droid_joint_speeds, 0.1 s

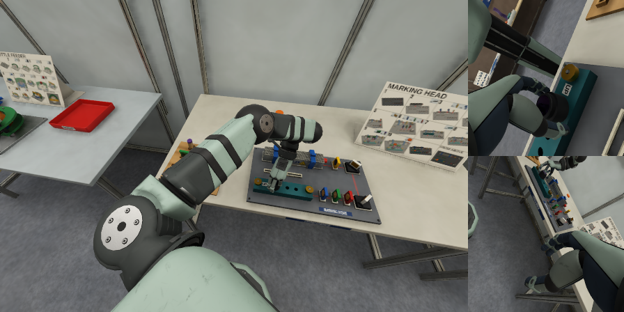R joints 149 36 -66 97 -69 -42 -80, 322 -485 182, 0 0 -100, 57 82 0, 51, tips 12 8 104, 20 71 105, 5 71 105, -8 34 56. L joints 101 2 37 54 76 -73 135, 470 139 69, 1 -10 -100, 99 16 -1, 61, tips 13 -2 104, 20 -75 105, 5 -76 105, -8 -34 55. Torso joints 778. Base. Head 40 52. Camera 113 46 654, 47 40 -78, 64 -76 0

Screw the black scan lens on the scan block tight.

[0.00, 0.02, 0.01, -0.02, 0.00, -0.01, 0.01, 0.37, 0.000, 0.000, 0.000, 0.000, 0.000, 0.000, 0.000, 0.000, 0.000, 0.000, 0.000, 0.000, -0.11, 0.35, 0.71, 0.11, 0.23, 0.55, 0.89, 0.25, 0.000, 0.000, 0.000, 0.000, 0.000, 0.000, 0.000, 0.012, 0.000, 0.000, 0.000, 0.000, 0.001, 0.000, 0.000, 0.00, 0.00, 0.00]
